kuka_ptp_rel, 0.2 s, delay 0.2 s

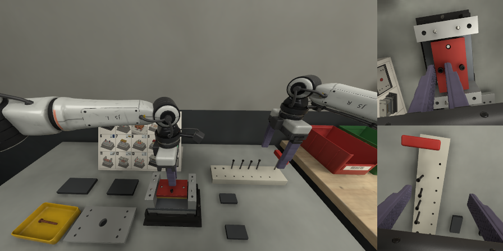R joints 102 51 -94 82 -83 96 -56, 521 -332 179, 0 0 -100, -100 4 0, 102. L joints 104 21 -100 96 -78 84 161, 442 52 139, 0 0 -100, -100 4 0, 18. Torso joints 394. Base. Camera 160 -1 527, 86 -1 -51, -1 -100 0

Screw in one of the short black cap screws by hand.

L: PTP_REL {A1 -0.08, A2 0.00, A3 0.08, A4 0.00, A5 -0.05, A6 0.07, A7 -0.97}
L: GRIP(0.0)
